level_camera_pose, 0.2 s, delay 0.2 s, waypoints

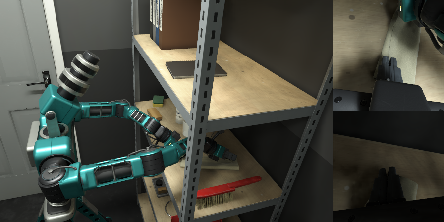R 332 780 909, 84 52 15, 38 -37 -85, 6. L 121 781 926, 76 65 -7, 5 -17 -98, 3. Camera 813, 2 52 86, 100 -4 0
R583695477584552515538463415006 L530695481576565493505483402003

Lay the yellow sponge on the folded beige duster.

R583693481585551515537463415018 L531693486576565493506483402018
